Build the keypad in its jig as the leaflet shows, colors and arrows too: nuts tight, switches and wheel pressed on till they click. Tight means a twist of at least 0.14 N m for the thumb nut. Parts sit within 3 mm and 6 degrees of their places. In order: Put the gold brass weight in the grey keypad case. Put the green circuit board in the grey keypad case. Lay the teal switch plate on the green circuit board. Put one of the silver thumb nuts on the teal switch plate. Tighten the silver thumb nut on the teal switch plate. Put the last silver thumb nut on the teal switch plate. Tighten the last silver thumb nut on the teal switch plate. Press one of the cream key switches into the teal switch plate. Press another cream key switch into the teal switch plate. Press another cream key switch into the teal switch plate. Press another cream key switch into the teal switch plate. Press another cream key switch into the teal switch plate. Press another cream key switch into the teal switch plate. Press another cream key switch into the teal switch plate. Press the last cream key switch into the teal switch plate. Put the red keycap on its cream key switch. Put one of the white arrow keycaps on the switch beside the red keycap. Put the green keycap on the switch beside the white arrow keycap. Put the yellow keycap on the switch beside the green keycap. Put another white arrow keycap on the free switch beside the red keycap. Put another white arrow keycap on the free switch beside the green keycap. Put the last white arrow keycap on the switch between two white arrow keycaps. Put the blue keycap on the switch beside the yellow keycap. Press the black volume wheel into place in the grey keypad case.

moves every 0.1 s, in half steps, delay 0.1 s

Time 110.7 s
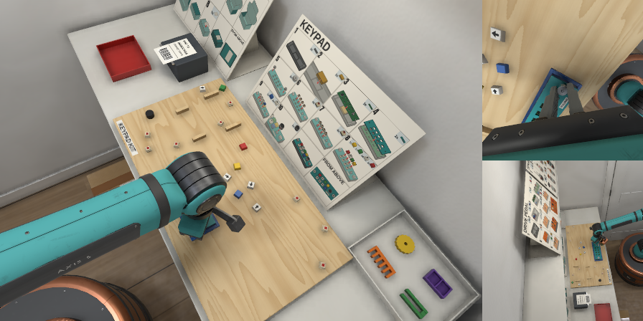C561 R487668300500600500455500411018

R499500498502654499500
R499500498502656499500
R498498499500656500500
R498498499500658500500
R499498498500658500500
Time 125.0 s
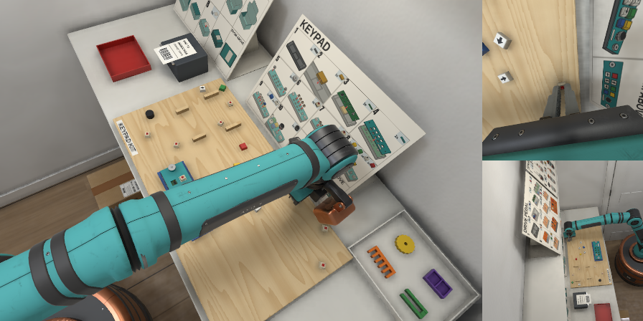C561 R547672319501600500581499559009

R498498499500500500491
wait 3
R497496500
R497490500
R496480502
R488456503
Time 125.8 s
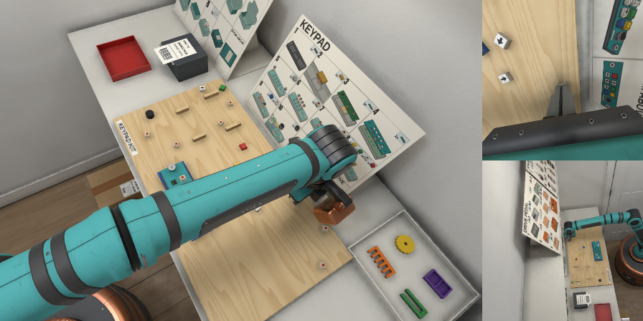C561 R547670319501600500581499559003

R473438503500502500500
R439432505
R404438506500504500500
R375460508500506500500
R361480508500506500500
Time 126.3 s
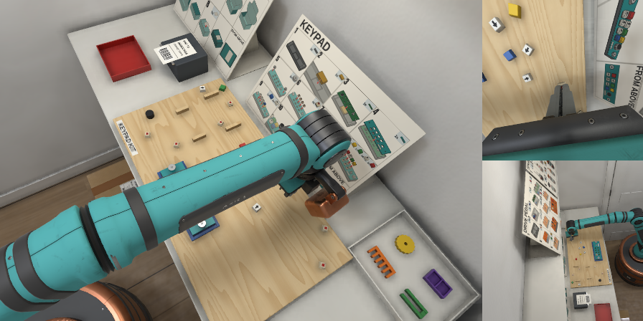C561 R536660320501600500582499557003

R358494507502506501500
R356498507502506501500
R353498509502506501500
R351498511499506502500
R351496512499506502500
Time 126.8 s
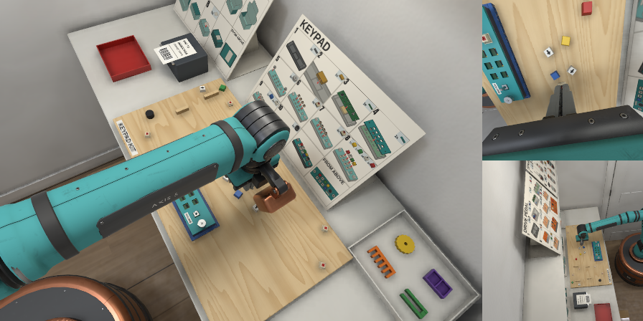C561 R505660322501600500584499554003

R352496512499506502500
R353502511502506501500
R361510512502506501500
R390520508
R426526507
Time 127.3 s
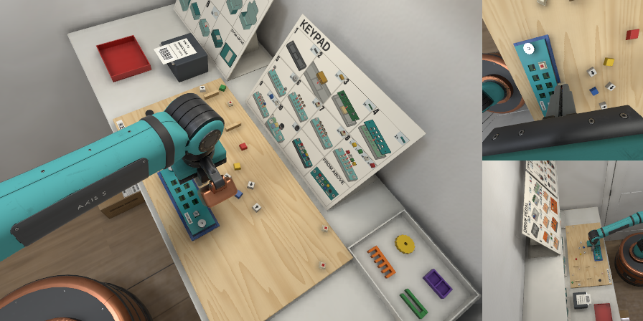C561 R480662325501600501586499550003

R460522502
hold
hold
hold
hold
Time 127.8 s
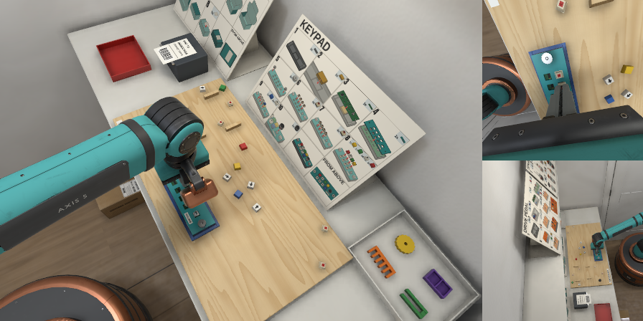C561 R476664325500600501586499550003

hold
R499502497
R500508496
R501512494
R500514496
R499514497
R497512498
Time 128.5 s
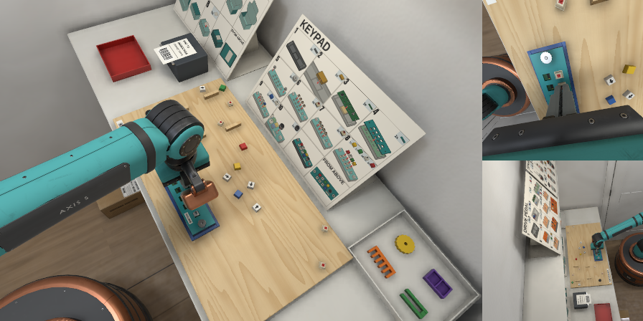C561 R477666325500600501586499550003

R498510499
hold
R498500499
R498494499
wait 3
R498494499500500500515
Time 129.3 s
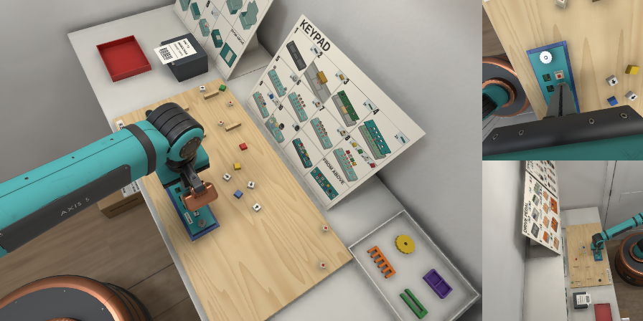C561 R477667324500600501586499550003

R499494497500500500507
R499486497
R503478499
R507468523500502500500
R516462551
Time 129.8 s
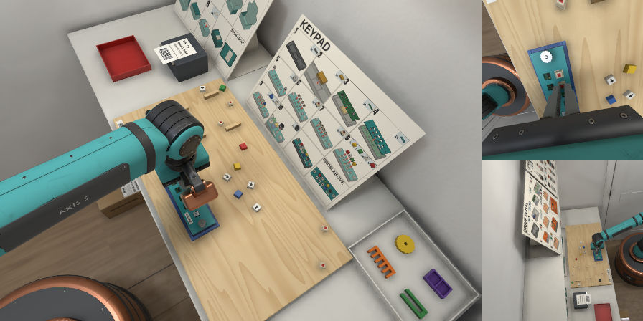C561 R477664325500600500587499550009

R531468585500504500500
R542476610500506500500
R547488624500508500500
R548494630500508500500
R546494632500508500500
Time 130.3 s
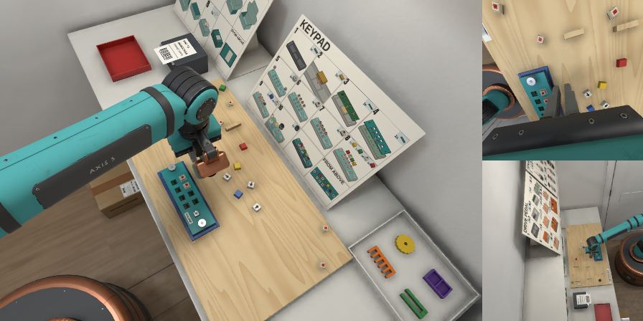C561 R484660345500600500588500547009

R546494635502508501500
R546496637503508499500
R547498636503508499500
R546498637503508499500
R546500635502508501500
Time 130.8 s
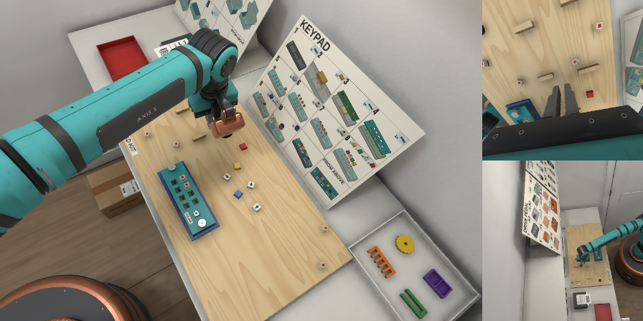C561 R494660374501600500591499542009

R546504632500508500500
R544510625500508500500
R537516604
R528520577
R516514544
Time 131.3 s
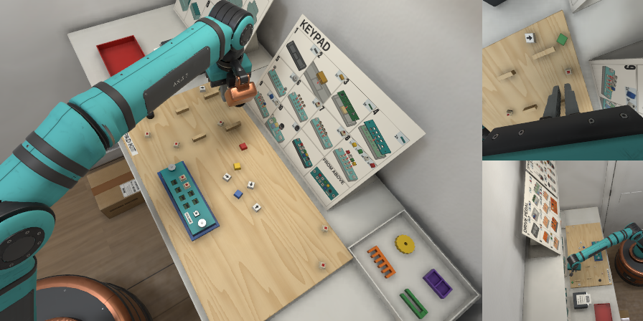C561 R501662394500600499593500538009

hold
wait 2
R500498500
hold
R501500498
R502514494
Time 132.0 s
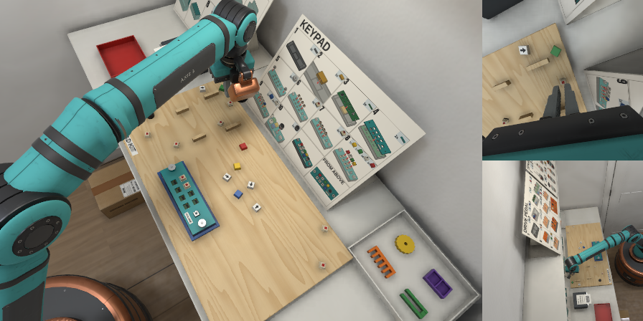C561 R503664397500600500593500538009

R504530491502502501500
R502542490
R501544492
R500532496
hold
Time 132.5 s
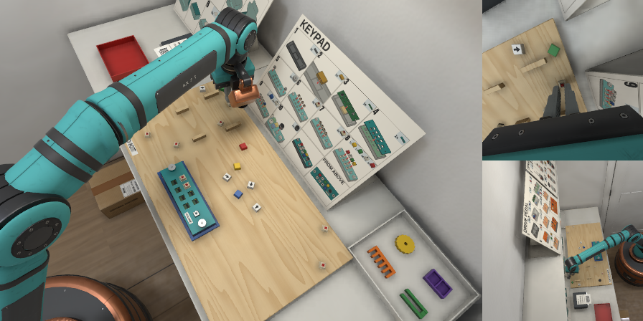C561 R503671396500600501593500537009

R499506497
hold
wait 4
R501496496
hold
hold
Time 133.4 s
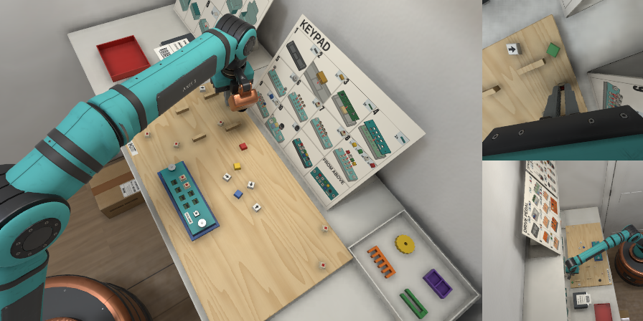C561 R503672396500600501593500537009

R500496496500500500491
hold
hold
hold
R501494498
R501486496
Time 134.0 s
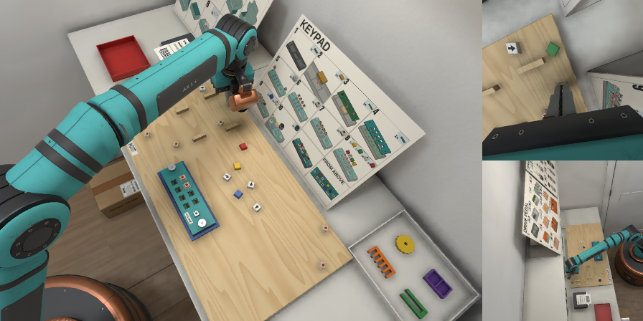C561 R503672396500600500593500537003

R501468492
R496444483
R486432460501498498500
R475432428500496500500
R466448398500494500500
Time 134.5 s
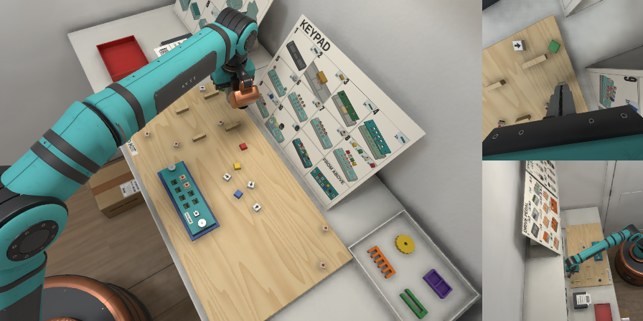C561 R502665393500600500593500537003

R462468381500492500500
R460486373500492500500
R459496367500492500500
R458496363500492500500
R458492362498492499500
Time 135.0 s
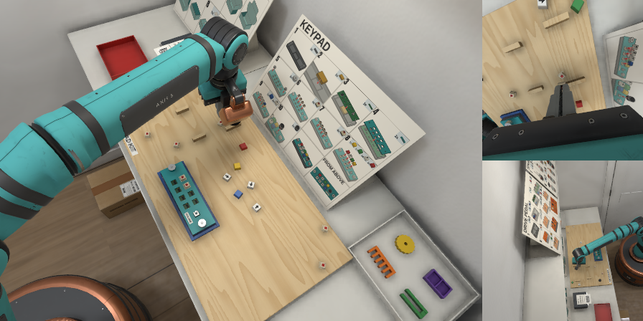C561 R495660370500600501591499542003

R456492362498492499500
R457494359498492499500
R457496358500492500500
R456496358500492500500
R455500361
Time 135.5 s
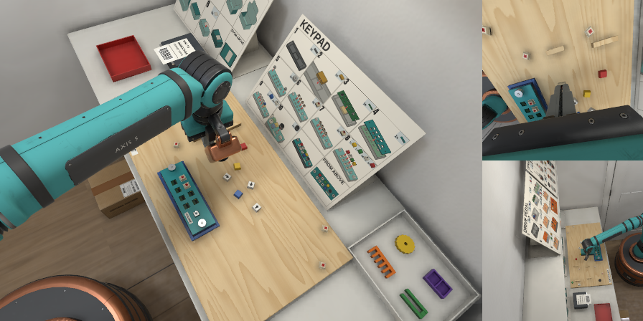C561 R487659344501600501588499547003

R458506364497494501500
R463518381
R472526411498496499500
R483528444
R491520472500498500500
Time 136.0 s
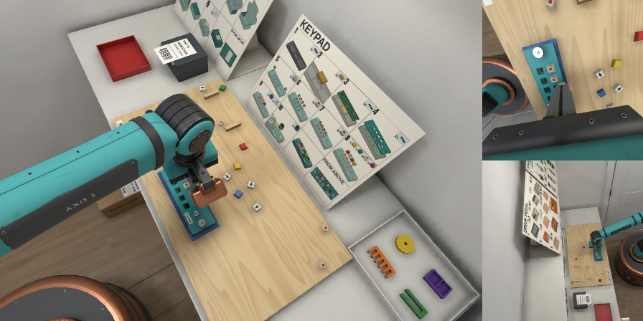C561 R480662322501600501587499550003

hold
hold
hold
hold
R497502498
R496508500
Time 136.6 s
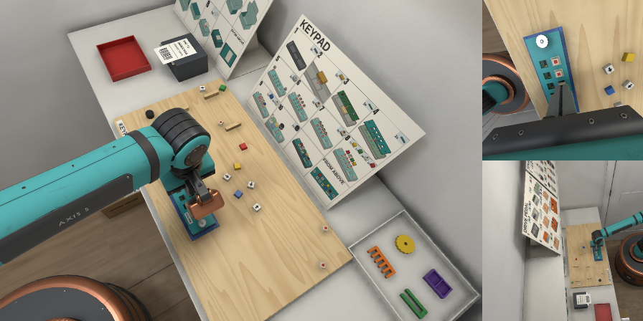C561 R480664319500600501587499550003

R497512498
R498514499
R499514497
R500514496
hold
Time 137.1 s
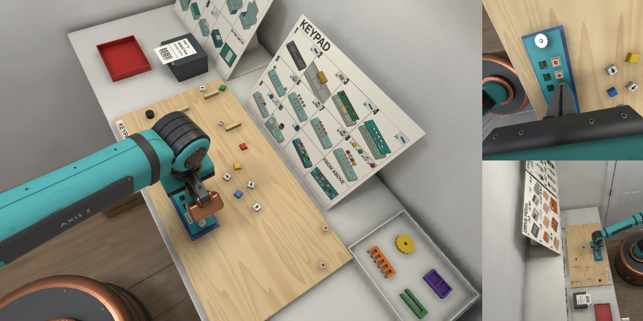C561 R480667319500600501587499550003

hold
R499500497
R498496499
hold
hold
hold
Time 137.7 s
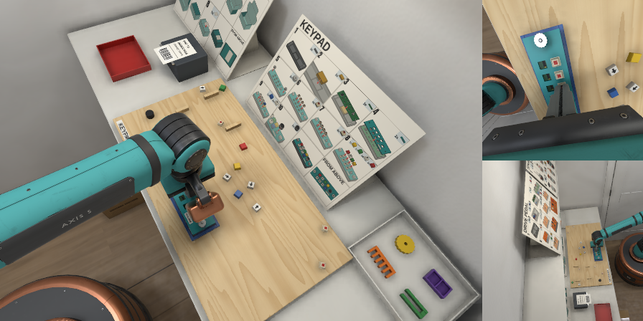C561 R480667319500600501587499550003

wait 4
R498496499500498500514
R498496499500498500507
hold
hold
R498492499
R497480501
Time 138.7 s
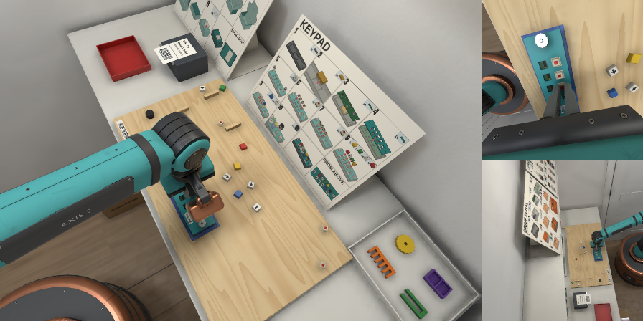C561 R480667319500600500586500551009

R501470517500498500500
R512462547500492500500
R527466584500484500500
R537476616500476500500
R542486634500470500500
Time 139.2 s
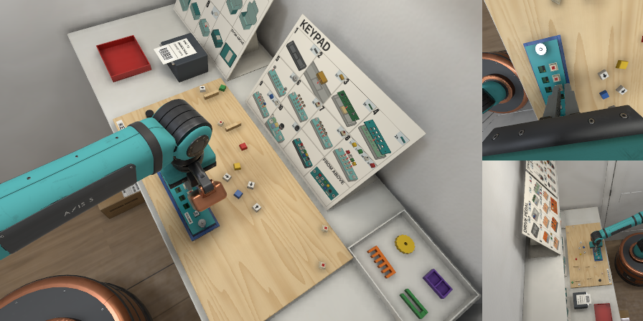C561 R483661329500600500583500556009

R540492644500466500500
R538494646501464498500
R535492646501462498500
R537494644503464500500
R539500644503466500500
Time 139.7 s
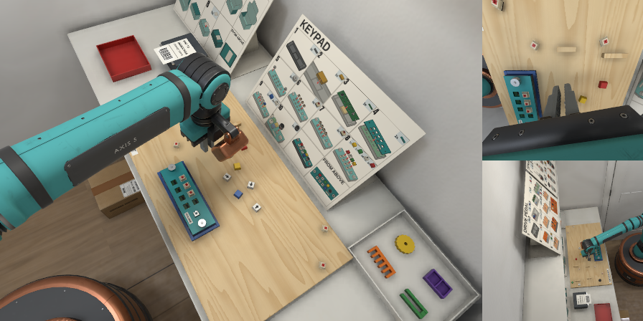C561 R490660354501600500569500572009

R537510628501472501500
R531518604500478500500
R522520571502486499500
hold
hold
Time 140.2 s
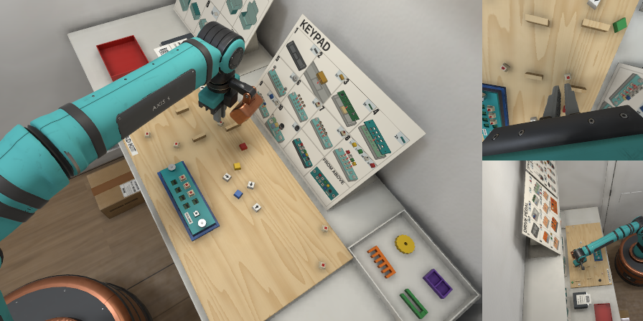C561 R496663376500600500556500583009

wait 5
R501498497
hold
hold
R502514496
R501528494
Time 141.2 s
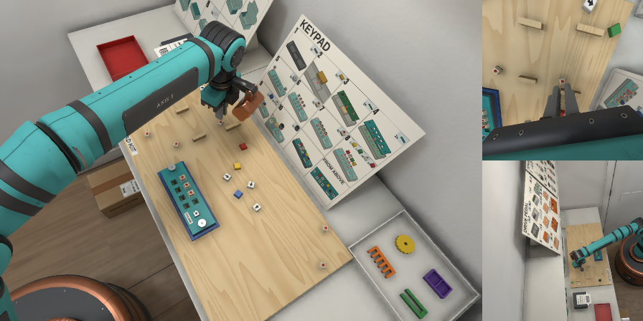C561 R496664377501600501556499583009

R501542494
R501544494
R499532496
R501518497
hold
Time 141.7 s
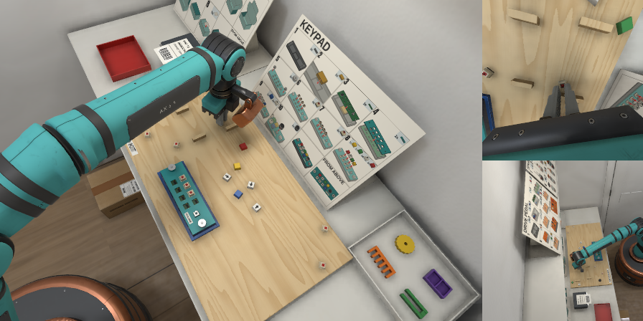C561 R497671377501600501556499583009

hold
hold
hold
R501498497500500500491
hold
hold
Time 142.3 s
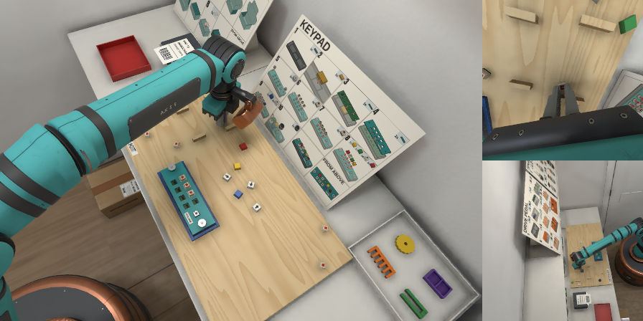C561 R497672377501600501556499583003

hold
R501486497
R501466497
R497444485500504500500
R492424460500508500500
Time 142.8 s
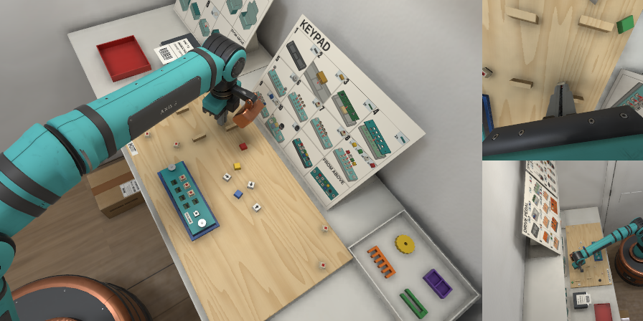C561 R497668377501600500556499583003

R484426426500516500500
R477444392500520500500
R471466371500526500500
R469482357500528500500
R468490353500530500500
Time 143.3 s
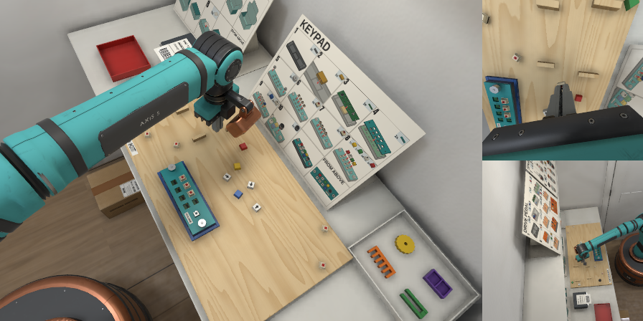C561 R492659355501600501568499573003

R468496349499530501500
R468496351499530501500
R469496354499530501500
R467498356500528500500
R463502359500526500500
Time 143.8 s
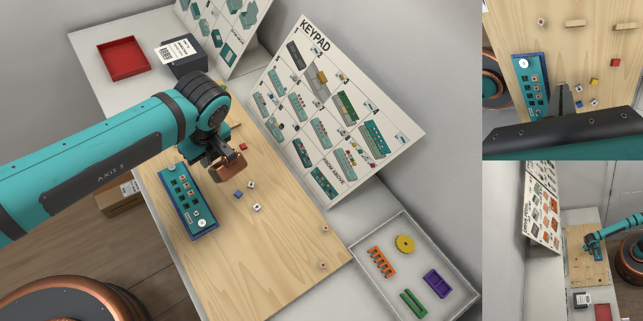C561 R487658330500600501580499560003

R466512379498522499500
R475526414498516499500
R485530450497510501500
hold
R496510491
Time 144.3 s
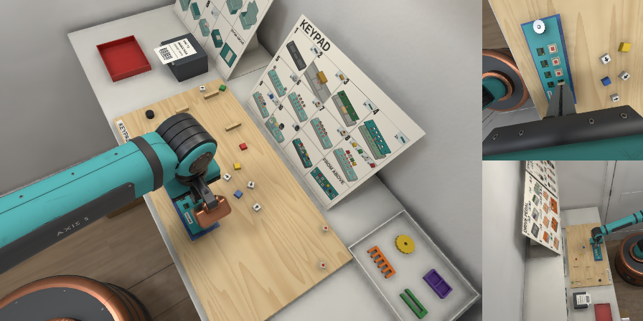C561 R483663314500600500586500551003

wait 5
R498498499
hold
hold
R498506499501502498500
R498514499
R498520499
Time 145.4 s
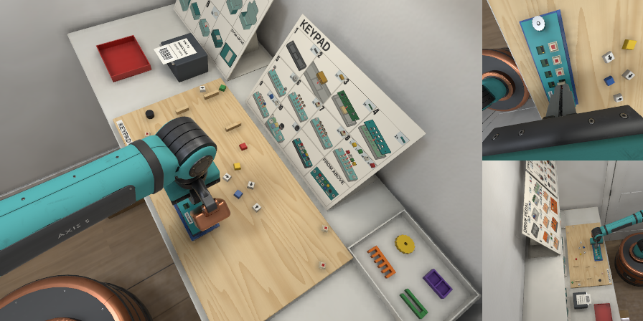C561 R483664314500600500586500550003

R500518500
R501516498
R501514498
R501510498
hold
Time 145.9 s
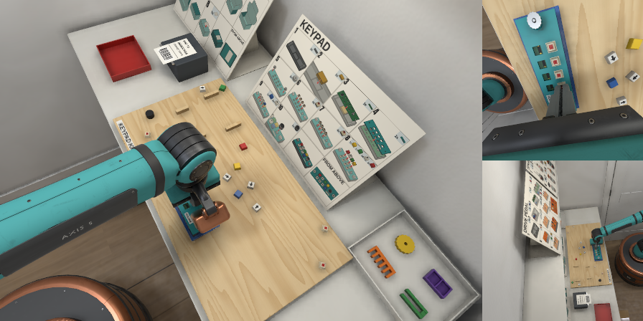C561 R483667314501600500587499550003

R499500497
R499496497
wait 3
R498496499500500500514
R500496500500500500507
R498484499
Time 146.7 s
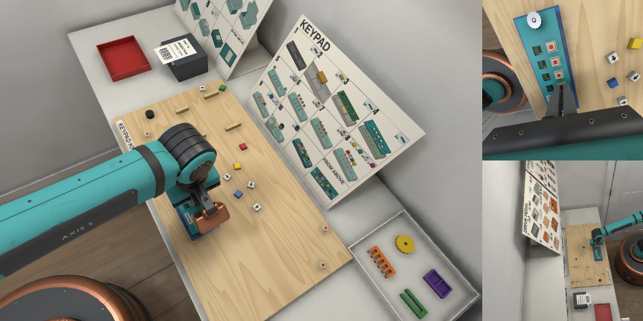C561 R483667314501600500587499550009

R496470502
R481460521500506500500
R462458545500512500500
R442468573500520500500
R428478593500524500500
